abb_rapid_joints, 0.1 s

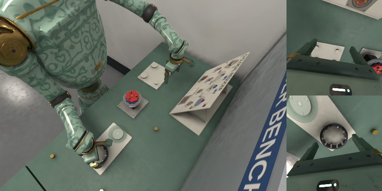R joints 4 -5 26 115 112 150 45, 316 -353 68, 0 0 -100, 71 -71 0, 110. L joints 54 29 -61 83 92 -112 -115, 493 186 112, 0 0 -100, -27 -96 0, 108. Torso joints 438. Base. Camera 582 -405 806, -22 49 -84, 91 41 -1
T_ROB_R: MoveAbsJ [4.1,-5.3,25.9,115.2,112.4,150.4,44.9], vmax, fine, tool0;
T_ROB_R: g_MoveTo 110.0;
T_ROB_L: MoveAbsJ [53.8,29.1,-61.4,82.7,92.1,-111.6,-114.8], vmax, fine, tool0;
T_ROB_L: g_MoveTo 107.6;
Set_torso [437.7];
Set_base [0.0,0.0,0.0];

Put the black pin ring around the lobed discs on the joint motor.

T_ROB_R: MoveAbsJ [3.8,-5.7,26.0,114.3,115.0,147.0,47.6], vmax, fine, tool0;
T_ROB_L: MoveAbsJ [53.8,29.0,-61.4,82.5,92.0,-111.5,-114.9], vmax, fine, tool0;
